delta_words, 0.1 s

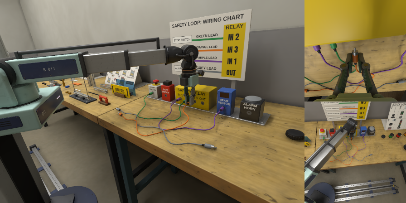R 150 314 751, 0 100 0, 67 0 -75, 13. Base. Camera 381, -4 37 93, 99 10 0

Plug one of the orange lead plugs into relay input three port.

R right 8 down 14 away 18 ccw 4 close 13
